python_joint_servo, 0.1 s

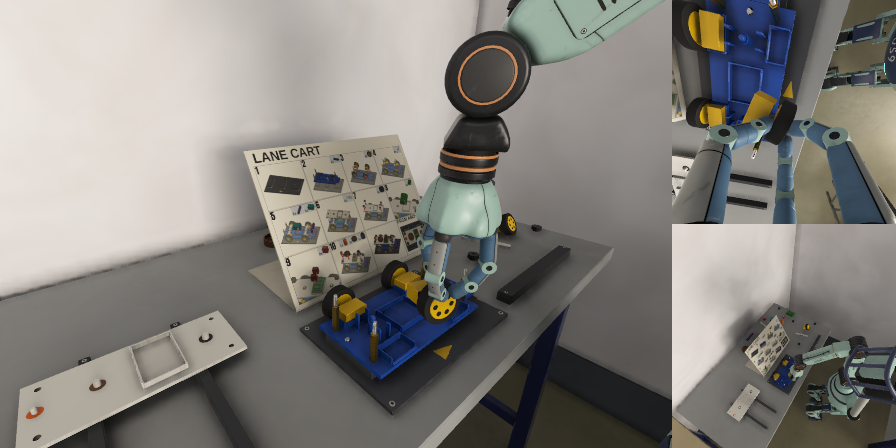R joints -8 -6 124 -5 50 -128, 332 33 126, 4 -4 -100, -75 66 -6, 15, tips 0 -22 148, 11 7 145, -10 7 145. Torso joints 165. Base. Camera 282 426 360, 44 -82 -37, -88 -47 0
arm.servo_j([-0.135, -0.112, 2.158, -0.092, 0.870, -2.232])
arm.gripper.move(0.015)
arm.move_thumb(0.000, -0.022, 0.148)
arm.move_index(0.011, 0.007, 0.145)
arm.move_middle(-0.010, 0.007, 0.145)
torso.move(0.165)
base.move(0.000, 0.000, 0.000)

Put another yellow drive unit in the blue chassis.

arm.servo_j([-0.228, -0.038, 2.155, -0.114, 0.791, -2.357])
arm.gripper.move(0.000)
arm.move_thumb(0.000, -0.008, 0.142)
arm.move_index(0.009, -0.003, 0.142)
arm.move_middle(-0.007, -0.001, 0.142)
